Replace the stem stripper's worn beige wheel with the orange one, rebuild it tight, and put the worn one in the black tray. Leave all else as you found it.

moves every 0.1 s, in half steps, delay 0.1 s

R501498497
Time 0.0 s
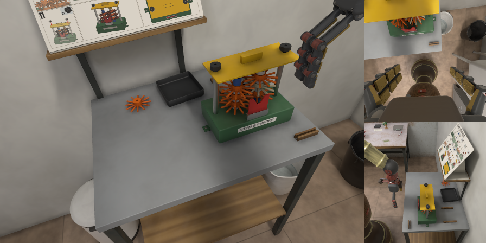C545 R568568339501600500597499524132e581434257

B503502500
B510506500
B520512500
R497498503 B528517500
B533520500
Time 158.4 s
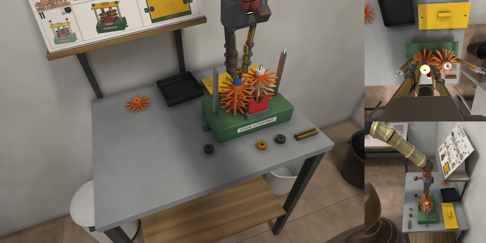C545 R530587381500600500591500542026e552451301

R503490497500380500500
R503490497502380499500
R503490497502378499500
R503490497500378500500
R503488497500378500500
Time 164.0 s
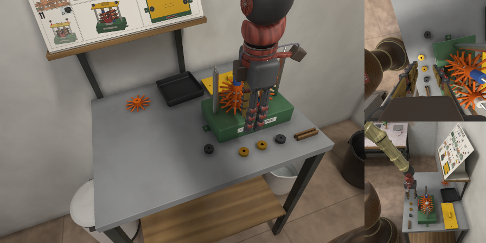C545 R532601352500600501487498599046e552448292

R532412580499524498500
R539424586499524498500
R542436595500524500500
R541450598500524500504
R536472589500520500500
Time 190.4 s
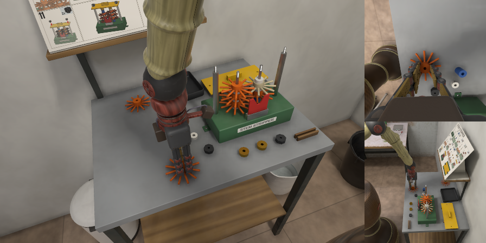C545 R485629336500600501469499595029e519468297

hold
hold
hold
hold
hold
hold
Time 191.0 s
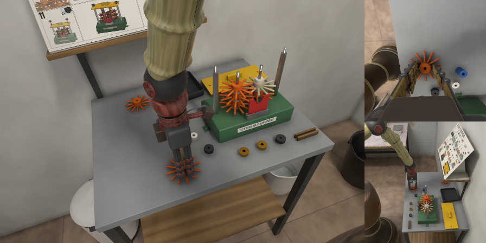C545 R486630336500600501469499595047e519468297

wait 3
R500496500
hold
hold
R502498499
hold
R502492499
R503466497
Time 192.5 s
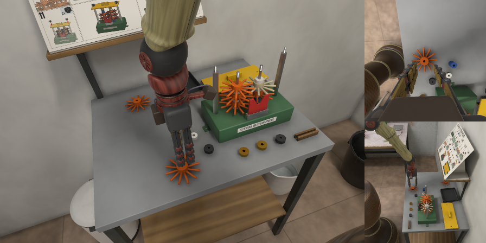C545 R487614338500600502469498595047e526457291

R551400549
R553408555
R556414558
R558418564
R563424566
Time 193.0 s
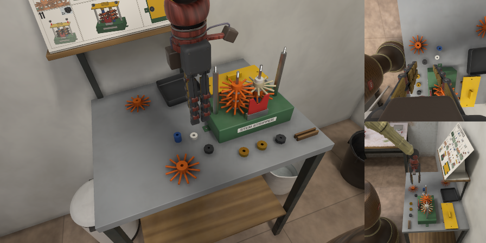C545 R499589350499600501469499595047e541446286

R568428566
R571436569
R572444571
R572462571
R570484568
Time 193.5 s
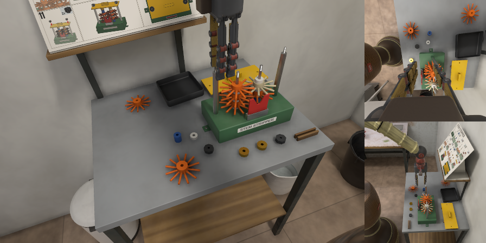C545 R516572368499600501469499595047e550442287

R558522557
R544556543
R524580523
R507584508
R499578498
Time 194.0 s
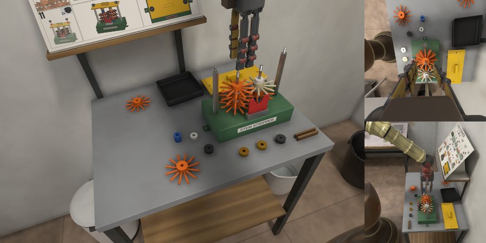C545 R529580381500600500469500595047e553448299

R500568494
R502552495
R503538497
R504520499
hold
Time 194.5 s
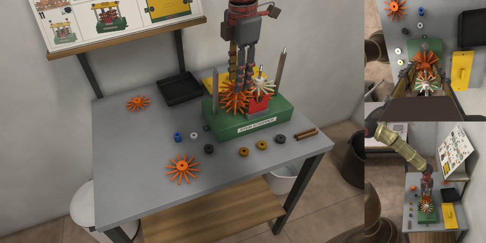C545 R529596381500600501469499595047e551455306

hold
hold
R502496499500500500473
hold
hold
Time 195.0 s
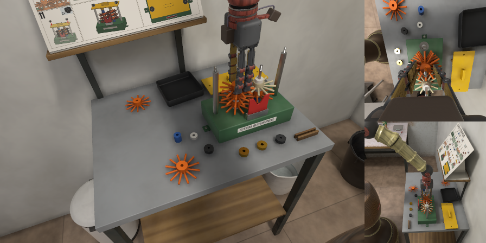C545 R529597381500600501469499595047e551456306

hold
hold
hold
hold
hold
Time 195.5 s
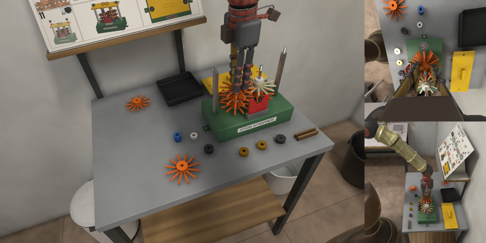C545 R529597381500600501469499595030e550456306

hold
hold
R503486497
R504462499
R504442499
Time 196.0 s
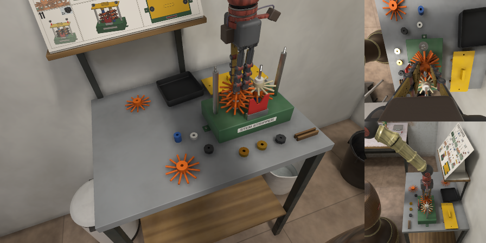C545 R529597381500600501469499595029e551455306

R506436498
R503442497
R502444499
R502454499
R502474499
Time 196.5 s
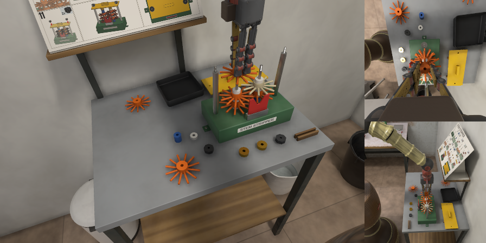C545 R529583381500600501469499595029e553449299

hold
hold
hold
hold
hold
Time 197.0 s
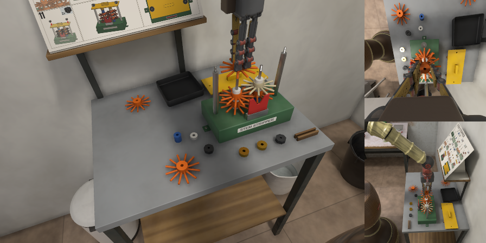C545 R529580381500600501469499595029e553448299

R503496497
hold
hold
hold
R499470498
R492442496
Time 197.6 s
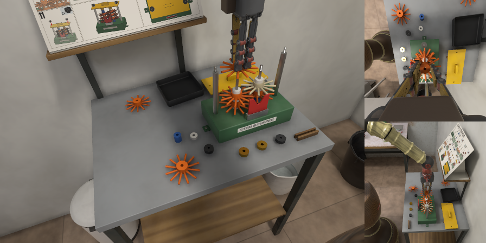C545 R529580381500600501469499595029e553448298

R476424494
R456430491
R429452488
R410478487
R399506487
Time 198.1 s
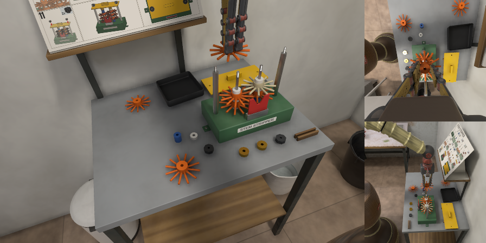C545 R520565380500600501469499595029e551444292

R399522487
R402536483
R406542482
R408552483
R411560484
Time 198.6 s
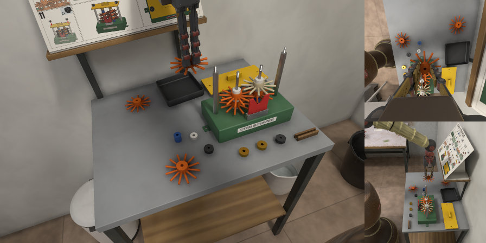C545 R493572377501600501469500595029e538449296

R416570487
R421578489
R432584489
R441588490
R452592492
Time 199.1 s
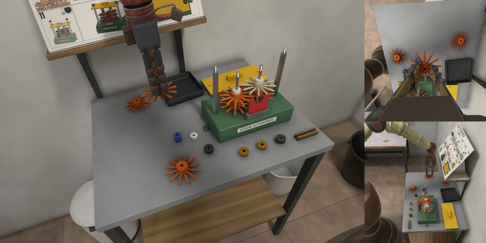C545 R471591374501600500469500595029e523462303

R461600493
R473604495
R482604496
R491590499
R499572498
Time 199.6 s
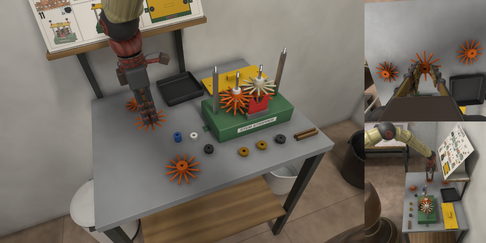C545 R461617373501600500469500595029e512479310

R504548499
R506530498
R506512498
hold
hold
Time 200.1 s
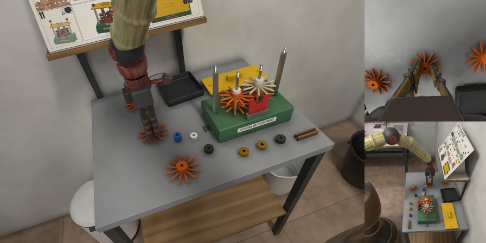C545 R461630372500600501469499595029e509487313

R502496499500500500518
hold
hold
hold
hold
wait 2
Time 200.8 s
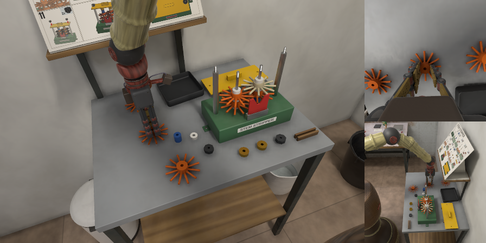C545 R461630372500600501469499595029e509487313

hold
hold
hold
hold
hold
R504466499
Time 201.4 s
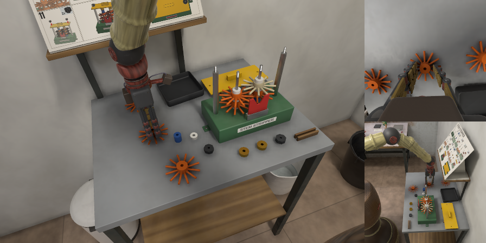C545 R461630372500600501469499595047e509487313

R506434498
R511400502501500502500
R523392500500500500503
R534388506500500500503
R546394508497500499503
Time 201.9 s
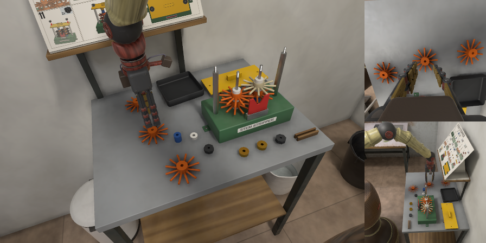C545 R463613373500600502469498595047e514475308

R558400512497500499497
R571406512
R581414512
R590422511500500500494
R595432513
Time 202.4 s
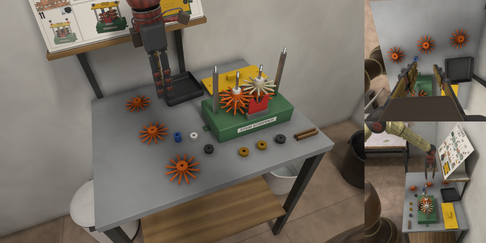C545 R478589376500600501469499595045e528459302

R599438512
R604444514
R606448516
R610456519499500498503
R614464519
